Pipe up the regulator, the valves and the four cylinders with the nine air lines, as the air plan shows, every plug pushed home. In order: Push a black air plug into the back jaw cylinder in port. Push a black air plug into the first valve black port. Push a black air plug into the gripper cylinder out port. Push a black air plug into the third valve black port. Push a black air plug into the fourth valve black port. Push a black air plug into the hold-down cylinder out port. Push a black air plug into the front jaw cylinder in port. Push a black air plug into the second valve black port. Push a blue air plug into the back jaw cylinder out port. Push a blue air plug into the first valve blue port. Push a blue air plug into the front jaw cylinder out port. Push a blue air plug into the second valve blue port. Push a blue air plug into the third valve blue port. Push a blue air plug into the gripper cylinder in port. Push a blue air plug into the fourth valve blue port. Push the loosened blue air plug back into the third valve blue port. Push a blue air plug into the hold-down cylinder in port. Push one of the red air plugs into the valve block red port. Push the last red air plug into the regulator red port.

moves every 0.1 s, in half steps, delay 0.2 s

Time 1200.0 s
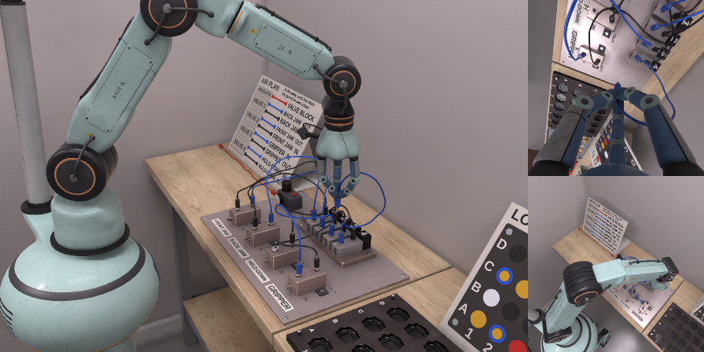C526 R535627502502600501593497536001t500495647i507504647m492509647e454529502

R463476508498492500500i499501499m502493499
R461478508498490500500m503488499
R463482508498490500500m502485498
R463484508498492502500m503484497
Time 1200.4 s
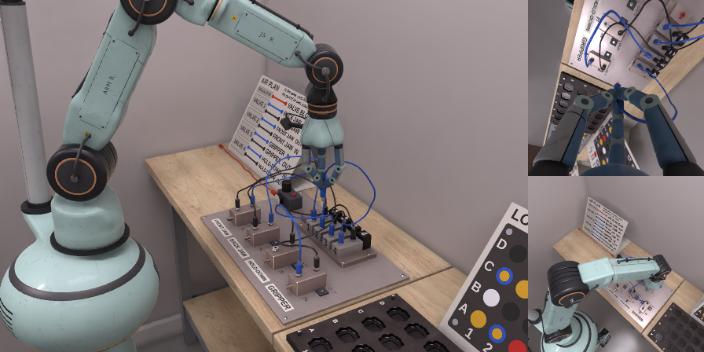C526 R526622504503600500591497542001t500494648i507504647m492508648e445524503

R463486510500492502500m505483494
R459488513500490500500m505484492
R455494511498488500500
R453498507496488500500
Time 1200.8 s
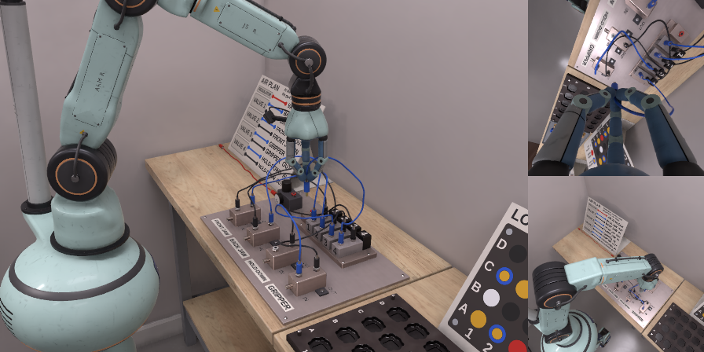C526 R518619506503600499588498548001t500490649i507504646m492504649e437520504

R454504505496488500500
R454508505498488500500
R458512505498488500500
R458516505498488502500
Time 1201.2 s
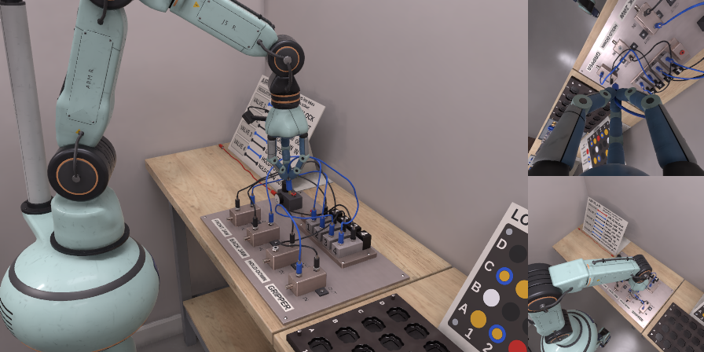C526 R507620507504600497582499557001t500491649i507505646m492504648e428518504

R458518505498486500500
R460522504498486500500
R466528504496486500500
R476536503496486500500
